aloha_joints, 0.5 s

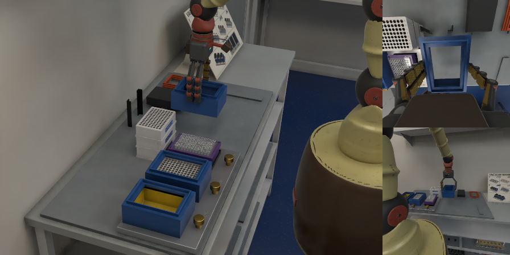R joints 28 9 30 95 0 45 -14, 510 -247 1021, 0 0 -100, -24 -97 0, 112. Torso joints 262. Base. Camera 443 1133 1752, 5 -84 -53, -100 -8 3
[0.481, 0.164, 0.527, 1.654, 0.007, 0.793, -0.247, 0.85, 0.262, 0.000, 0.000, 0.000]

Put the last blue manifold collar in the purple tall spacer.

[0.479, 0.154, 0.516, 1.654, 0.006, 0.815, -0.244, 0.79, 0.262, 0.000, 0.000, 0.000]
